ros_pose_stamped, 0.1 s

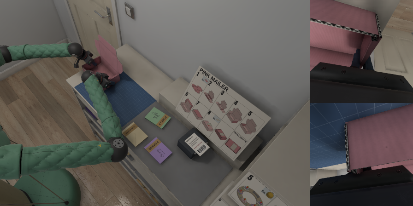R 830 5 27, 67 -2 -75, 3 100 0, 9. L 840 225 29, 45 -1 -89, 3 100 0, 9. Base. Camera 365 -914 1253, 38 41 -83, 74 -68 0
right_pose: {position: {x: 0.8303, y: 0.0051, z: 0.0270}, orientation: {x: 0.013, y: 0.934, z: -0.005, w: 0.357}}
right_gripper: {position: 0.0086}
left_pose: {position: {x: 0.8401, y: 0.2251, z: 0.0288}, orientation: {x: 0.015, y: 0.973, z: -0.003, w: 0.230}}
left_gripper: {position: 0.0091}
base: {forward: 0.0000, left: 0.0000, turn_left: 0.000}

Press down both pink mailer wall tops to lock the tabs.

right_pose: {position: {x: 0.8314, y: 0.0042, z: 0.0176}, orientation: {x: 0.019, y: 0.927, z: -0.008, w: 0.375}}
right_gripper: {position: 0.0000}
left_pose: {position: {x: 0.8437, y: 0.2251, z: 0.0226}, orientation: {x: 0.014, y: 0.932, z: -0.005, w: 0.362}}
left_gripper: {position: 0.0077}
base: {forward: 0.0001, left: 0.0000, turn_left: 0.000}
